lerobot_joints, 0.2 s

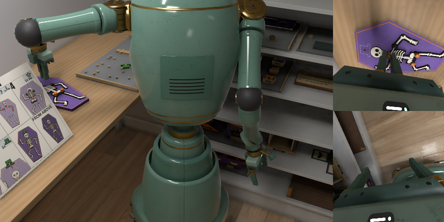R joints -41 -6 14 83 152 33 118, -29 -339 468, 0 -29 -96, -84 52 -16, 110. L joints 95 127 -105 118 109 -84 -23, 188 575 846, 1 -1 -100, -63 -78 0, 12. Torso joints 261. Base. Camera -1276 98 1648, 83 -2 -56, -3 -100 0
{"right_j1.pos": -41.3, "right_j2.pos": -6.0, "right_j3.pos": 14.2, "right_j4.pos": 83.1, "right_j5.pos": 152.3, "right_j6.pos": 33.0, "right_j7.pos": 118.0, "right_grip.pos": 100, "left_j1.pos": 94.9, "left_j2.pos": 127.2, "left_j3.pos": -104.5, "left_j4.pos": 118.2, "left_j5.pos": 108.6, "left_j6.pos": -83.9, "left_j7.pos": -23.2, "left_grip.pos": 11, "t1.pos": 261.2, "forward.pos": 0.0, "left.pos": 0.0, "turn_left.pos": 0.0}

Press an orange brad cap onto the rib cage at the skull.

{"right_j1.pos": -41.2, "right_j2.pos": -6.0, "right_j3.pos": 14.2, "right_j4.pos": 82.9, "right_j5.pos": 152.3, "right_j6.pos": 33.0, "right_j7.pos": 118.0, "right_grip.pos": 100, "left_j1.pos": 95.3, "left_j2.pos": 129.2, "left_j3.pos": -105.6, "left_j4.pos": 116.5, "left_j5.pos": 108.4, "left_j6.pos": -83.4, "left_j7.pos": -26.9, "left_grip.pos": 0, "t1.pos": 261.8, "forward.pos": 0.1, "left.pos": 0.1, "turn_left.pos": 0.0}
